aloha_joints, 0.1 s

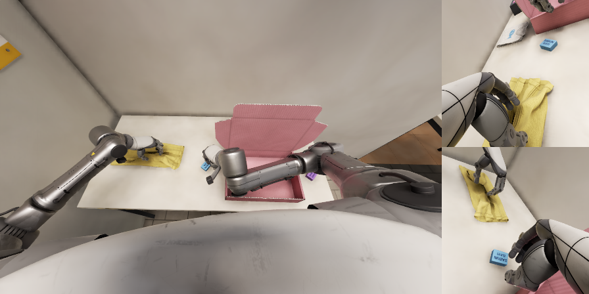R joints 35 34 -84 134 1 -87 72, 396 -5 118, 1 0 -100, 88 47 1, 22, tips 15 31 134, 25 69 135, 7 70 135, -11 70 131. L joints 12 53 -31 118 58 -64 -15, 502 281 74, -5 9 -99, -53 84 11, 48, tips 13 -19 134, 24 -83 135, 6 -83 135, -12 -83 131. Torso joints 841. Base. Camera 122 -8 724, 51 -7 -86, -13 -99 0
[0.209, 0.920, -0.547, 2.062, 1.014, -1.112, -0.266, 0.46, 0.013, -0.019, 0.134, 0.024, -0.083, 0.135, 0.006, -0.083, 0.135, -0.012, -0.083, 0.131, 0.609, 0.587, -1.469, 2.337, 0.018, -1.520, 1.260, 0.21, 0.015, 0.031, 0.134, 0.025, 0.069, 0.135, 0.007, 0.070, 0.135, -0.011, 0.070, 0.131, 0.841, 0.000, 0.000, 0.000]

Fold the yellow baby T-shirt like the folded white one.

[0.252, 0.917, -0.585, 2.056, 1.083, -1.118, -0.377, 0.46, 0.013, -0.019, 0.134, 0.024, -0.083, 0.135, 0.006, -0.082, 0.135, -0.012, -0.083, 0.131, 0.606, 0.623, -1.476, 2.358, 0.015, -1.499, 1.259, 0.21, 0.016, 0.031, 0.135, 0.025, 0.069, 0.135, 0.007, 0.070, 0.135, -0.011, 0.070, 0.131, 0.841, 0.000, 0.000, 0.000]
